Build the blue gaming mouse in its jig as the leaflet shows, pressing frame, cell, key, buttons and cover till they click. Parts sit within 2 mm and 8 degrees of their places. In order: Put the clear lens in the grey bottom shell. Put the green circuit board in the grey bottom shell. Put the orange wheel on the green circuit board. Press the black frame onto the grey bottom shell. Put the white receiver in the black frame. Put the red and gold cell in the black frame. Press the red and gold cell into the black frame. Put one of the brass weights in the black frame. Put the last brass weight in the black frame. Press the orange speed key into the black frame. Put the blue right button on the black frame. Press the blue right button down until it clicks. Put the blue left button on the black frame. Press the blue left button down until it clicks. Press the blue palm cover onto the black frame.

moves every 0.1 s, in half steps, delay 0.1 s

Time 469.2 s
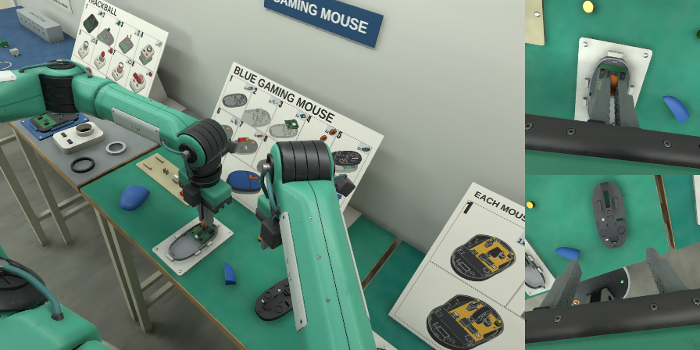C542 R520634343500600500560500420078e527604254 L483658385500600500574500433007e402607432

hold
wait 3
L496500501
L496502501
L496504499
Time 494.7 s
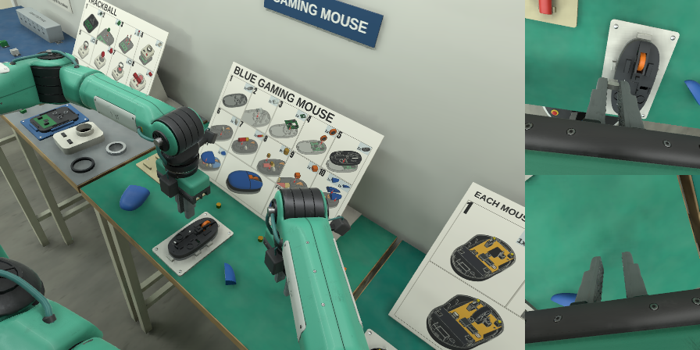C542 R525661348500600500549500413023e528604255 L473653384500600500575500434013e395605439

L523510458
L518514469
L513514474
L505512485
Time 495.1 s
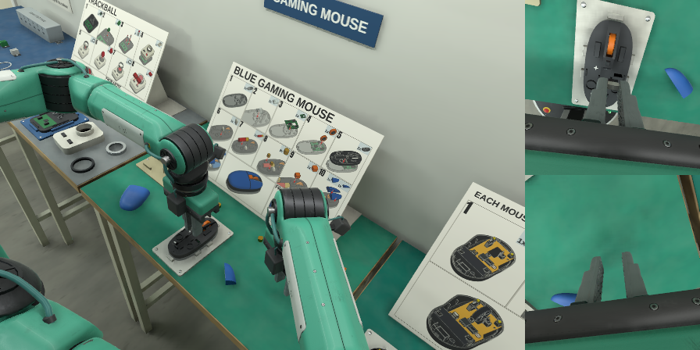C542 R525661348500600500549500413023e528604255 L478656375500600500575500434013e402606432

L501508494
L498506502
L498504502
hold
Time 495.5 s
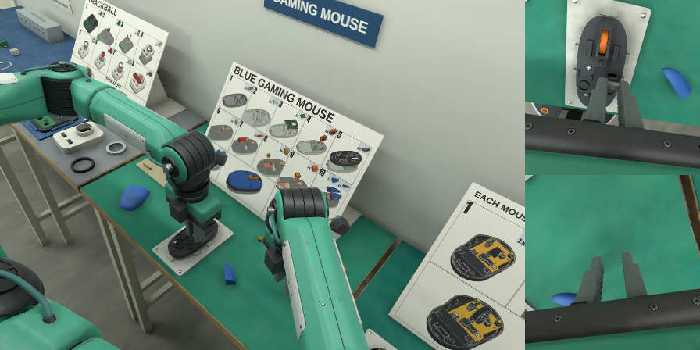C542 R525661348500600500549500413023e528604255 L478658374500600500575500434013e404607430

hold
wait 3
L498500500
L500504500
L500508502
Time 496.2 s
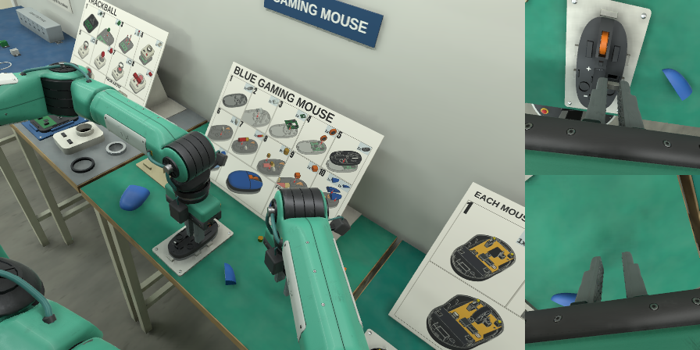C542 R525661348500600500549500413023e528604255 L478658374501600500575499434013e404607430

L498508502
hold
hold
hold
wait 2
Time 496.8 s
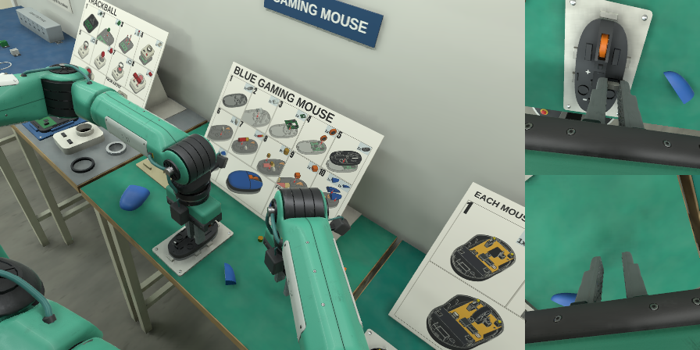C542 R525661348500600500549500413023e528604255 L479660375500600500575499434013e404608430

hold
L498500500
hold
L496502499
hold
L498502502
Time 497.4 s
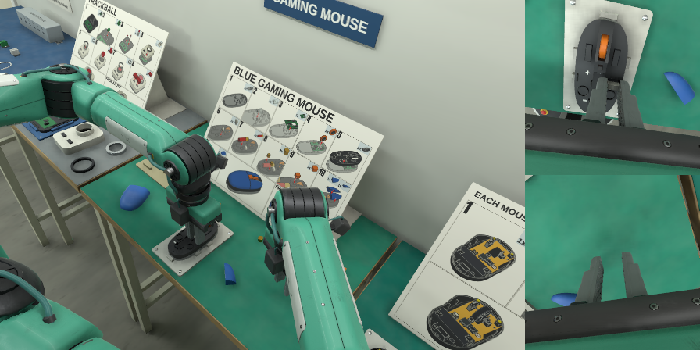C542 R525661348500600500549500413023e528604255 L479660375500600500575500434013e403608430

hold
L498502500
L498504498
L498504498
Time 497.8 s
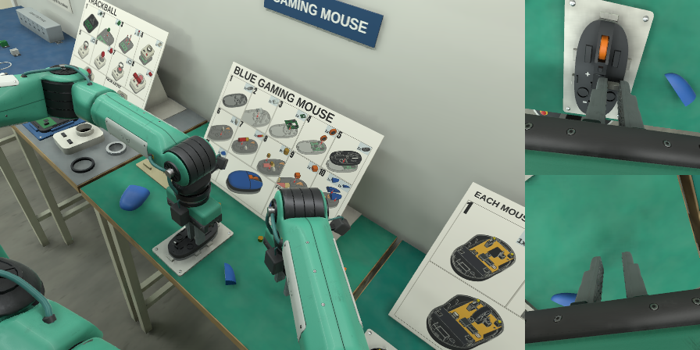C542 R525661348500600500549500413023e528604255 L479661375500600500575499434013e403608430

L498502500
L496502501
hold
L498498500
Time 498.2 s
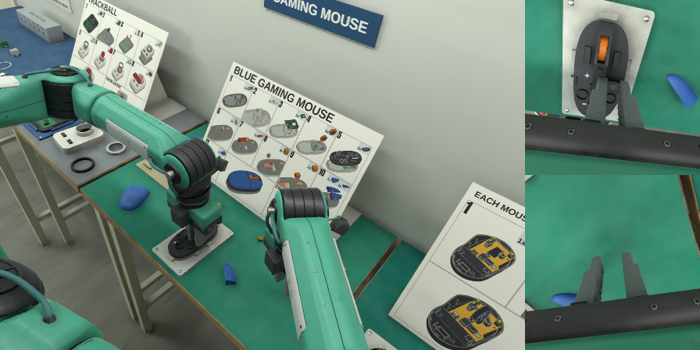C542 R525661348500600500549500413023e528604255 L479662375500600500575500434013e403609430

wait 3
L496498499500500500506
hold
hold
L498498500
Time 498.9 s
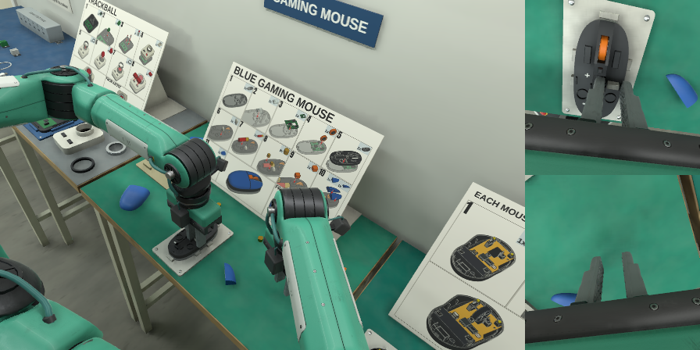C542 R525661348500600500549500413023e528604255 L479662375500600500575500434019e403609430

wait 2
L498494500
L498490500
L498484500
L495480503500500500503
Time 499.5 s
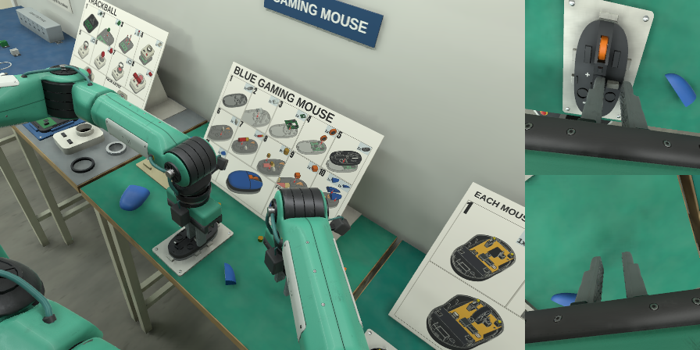C542 R525661348500600500549500413023e528604255 L479661375500600500575500434019e403608430

L489478516
L481480533e480498520
L480486549
L480494561
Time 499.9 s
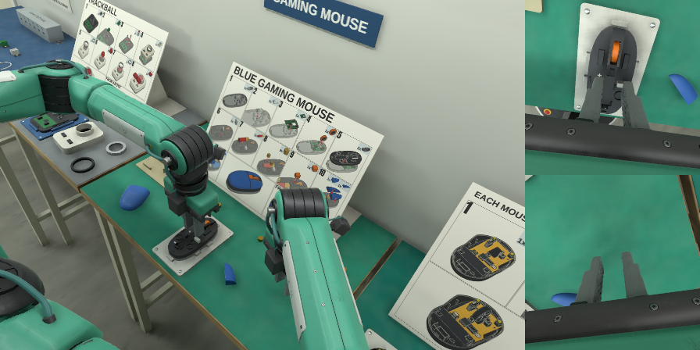C542 R525661348500600500549500413023e528604255 L477657379500600500575500434022e401607433

L483500568
L484504572502500500503
L483506574
L483508574
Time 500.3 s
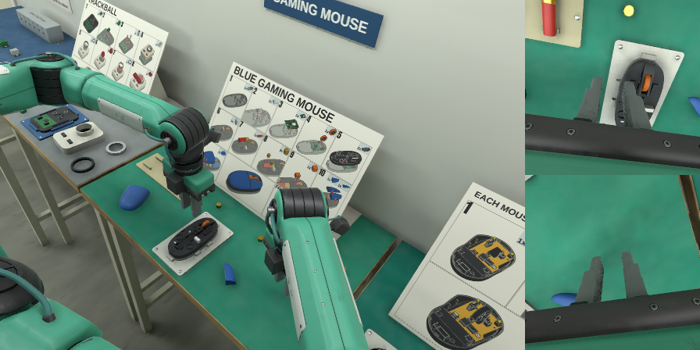C542 R525661348500600500549500413023e528603255 L473657394500600500575500434025e394606440

L483508574
L486508573
L488510561
L491514547500500502500
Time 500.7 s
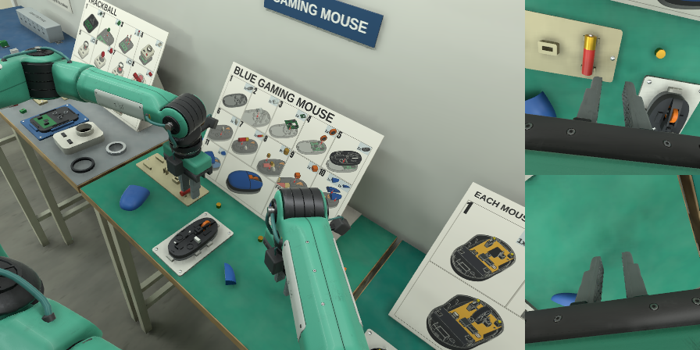C542 R525661348500600500549500413023e528603255 L471659410500600500575500434025e386606445

R498498500 L489514535
L489514526
L490516518
L494516511
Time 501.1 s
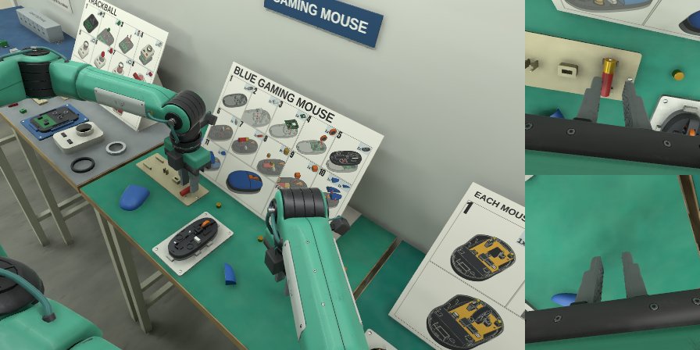C542 R525661348500600500549500413023e528603255 L469663417499600500575501434025e382607447

L497514506
L498512502
L496508499
L496504499
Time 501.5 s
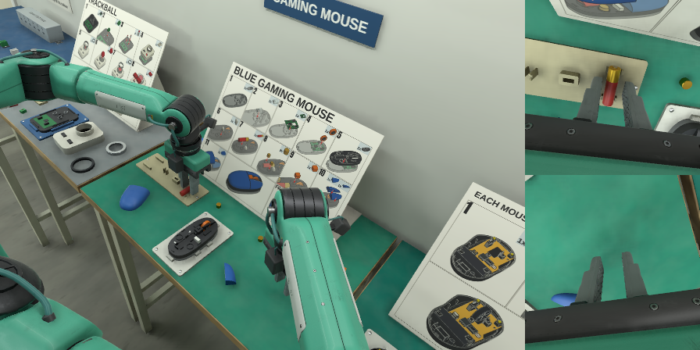C542 R525661348500600500549500413023e528603255 L469666418499600500575501434025e381609448

hold
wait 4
L498498502500502498500
L498498502501502496492
hold
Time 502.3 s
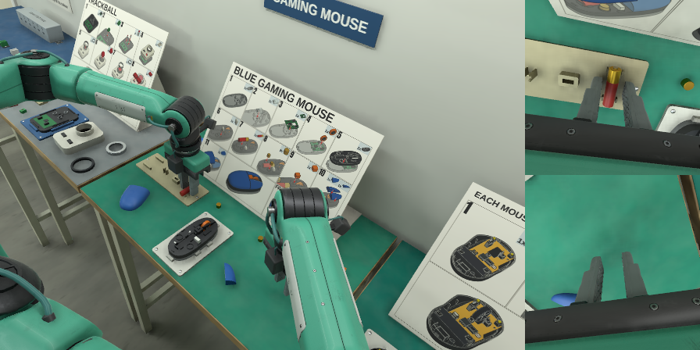C542 R525661348500600500549500413023e528603255 L469667418499600500575501434025e380610448

L496498499500500500492
hold
L498498500500500500495
hold
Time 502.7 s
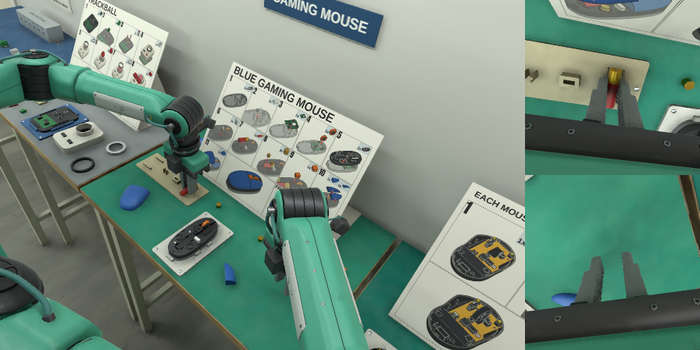C542 R525661348500600500549500413023e528603255 L468667418500600500574500433013e380610448

L498498500500500500495
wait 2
L498492500
L498486500
L498480498
L499474494
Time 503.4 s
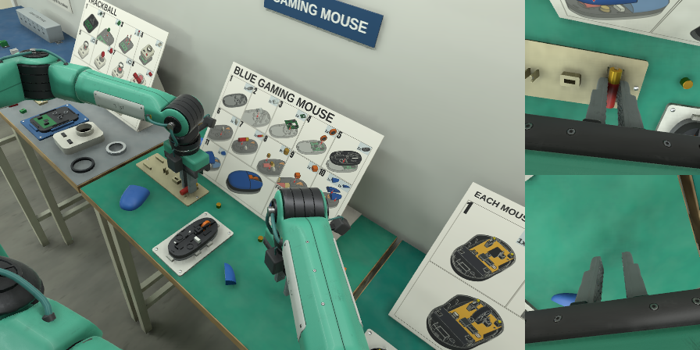C542 R525661348500600500549500413023e528603255 L469665418500600500574500433013e380609448

L498466487
L496464477
L497468463
L499476451
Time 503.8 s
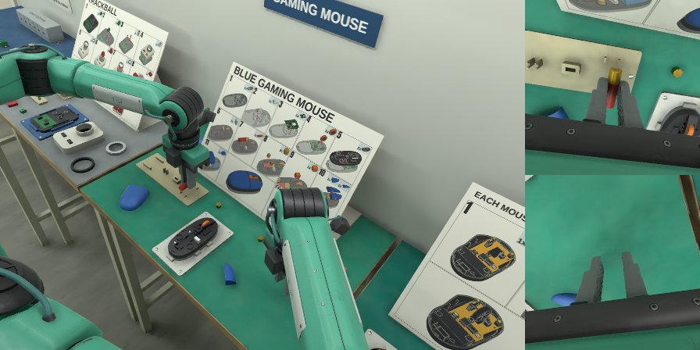C542 R525661348500600500549500413023e528603255 L469660415500600500574500433013e381606448

L502486437
L506492426e533508478
L504494419e536512474
L502492419
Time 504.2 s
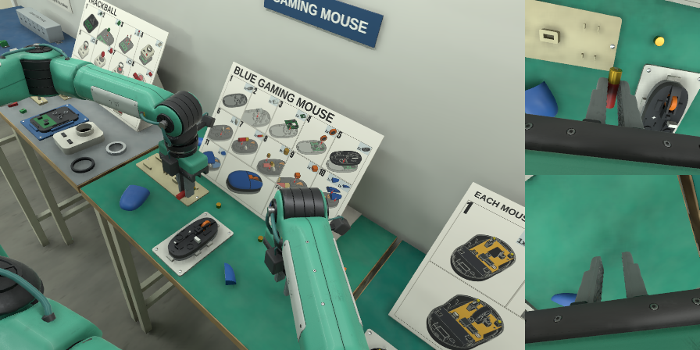C542 R525661348500600500549500413023e528603255 L470656403500600501574500433013e386605445

L499490420
L501494421
L506498430
L509504443
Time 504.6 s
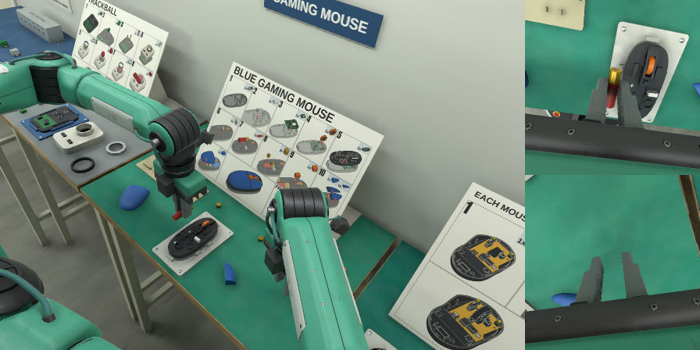C542 R525661348500600500549500413023e528603255 L470655386500600501574500433013e394606439

L511508455
L509512465498500498500
L504514478
L498514491
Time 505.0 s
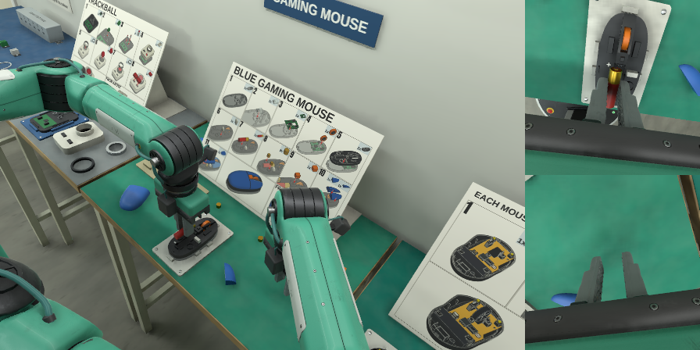C542 R525661348500600500549500413023e528603255 L473657376500600500574500433013e400607434

L496510499
L498506502
hold
hold
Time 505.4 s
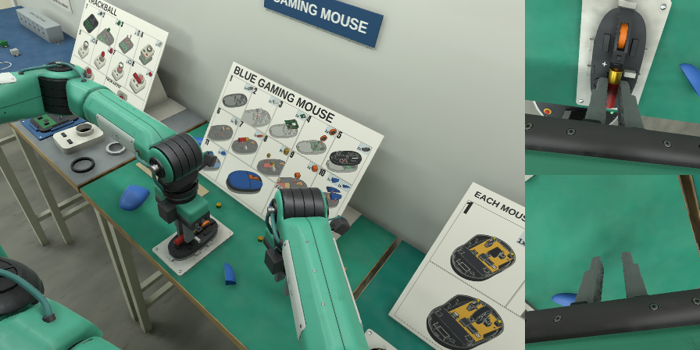C542 R525661348500600500549500413023e528603255 L473660375501600500574499433013e400609434

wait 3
L496498497
L497500495
L497500495500498500500
hold
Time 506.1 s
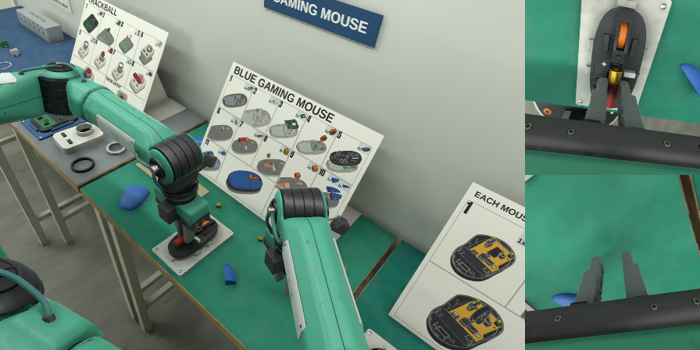C542 R525661348500600500549500413023e528603255 L473660375501600500574499433013e400609433

L498500500
L498502500
hold
hold
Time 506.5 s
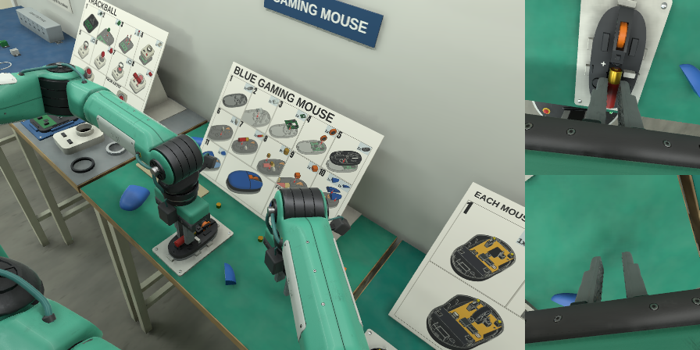C542 R525661348500600500549500413023e528603255 L473660375501600500575499434013e400609433

L498500500
hold
hold
hold
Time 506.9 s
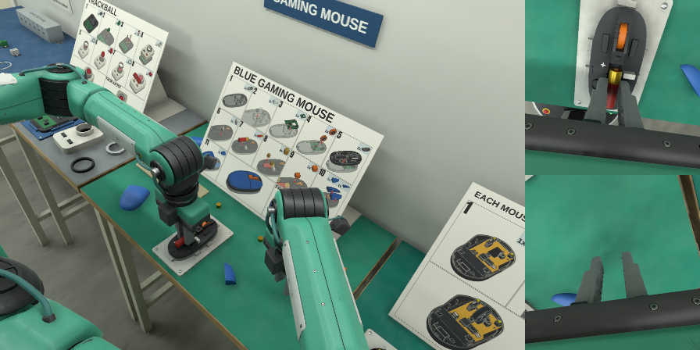C542 R525661348500600500549500413023e528603255 L473661375501600500575499434013e400609433

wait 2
L496498499
L496500499
hold
L496502497
L496504497
hold
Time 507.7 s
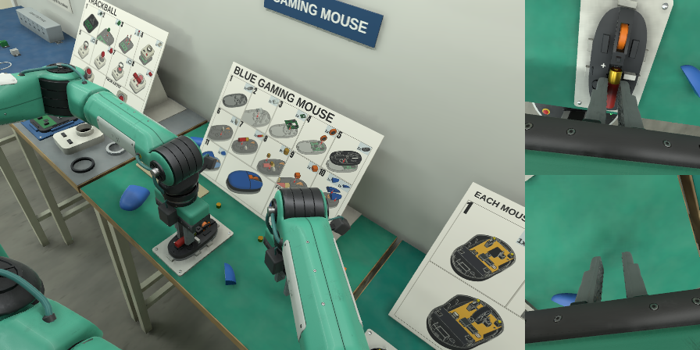C542 R525661348500600500549500413023e528603255 L473661375501600500575499434013e400609433

L496504499
L496506499
L496506499
L496508497
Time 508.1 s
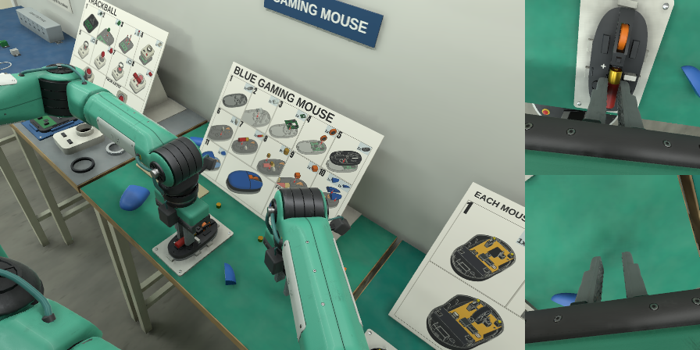C542 R525661348500600500549500413023e528603255 L473662375501600500575499434013e400609433

hold
L496508497
L496508499
hold
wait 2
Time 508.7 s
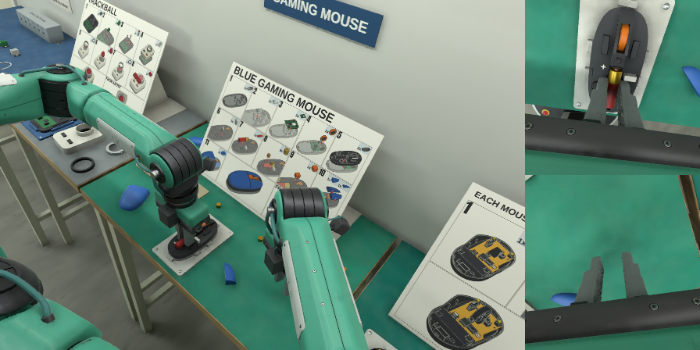C542 R524661348500600500549500413023e528603255 L473662375501600500575499434013e400610433

hold
hold
hold
L496510499
L496512499
hold
L496514499
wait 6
L496508497
L496502497500500502514
L496500497500500502505
hold
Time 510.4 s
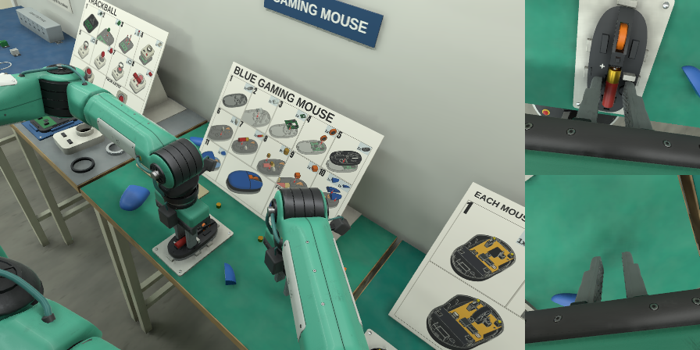C542 R525661348500600500549500413023e528604255 L473662374501600500575500434026e400610433

L496494499
L496488499
L496484499
L498486500
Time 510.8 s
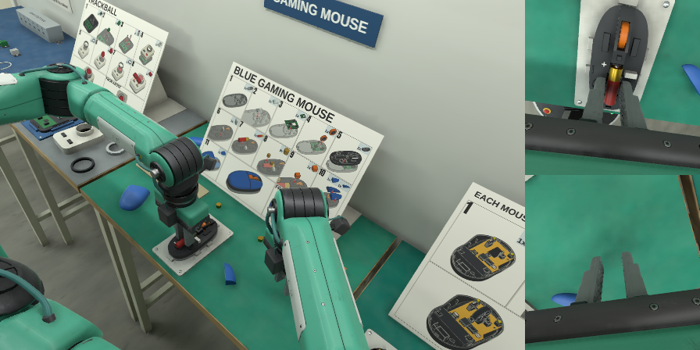C542 R525661348500600500549500413023e528603255 L473661374500600500575500434018e400609433

hold
L498496500
L496498499500500500492
hold
